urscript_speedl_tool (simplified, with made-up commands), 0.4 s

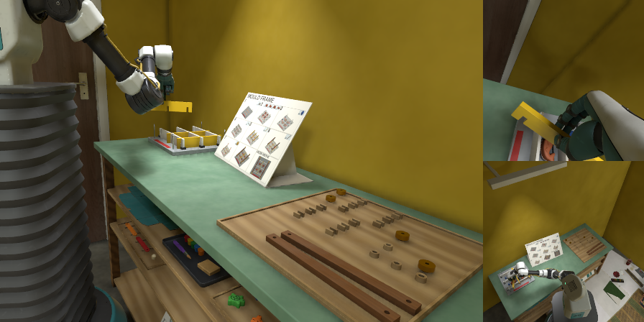R -353 143 1449, 0 100 0, -21 0 98, 2, tips 14 38 124, 22 55 125, 5 55 126, -10 43 56, -20 38 55. Base. Camera 1126, 1 27 96, 100 -5 0

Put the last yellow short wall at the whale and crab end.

speedl(in_tool([-0.001, -0.002, 0.000, 0.00, 0.00, 0.00]), a=5)
rq_move(255)
set_thumb([0.000, 0.000, 0.000])
set_index([0.000, 0.000, 0.000])
set_middle([0.000, 0.000, 0.000])
set_ring([0.000, 0.000, 0.000])
set_little([0.000, 0.000, 0.000])
set_base([0.005, 0.003, 0.034])
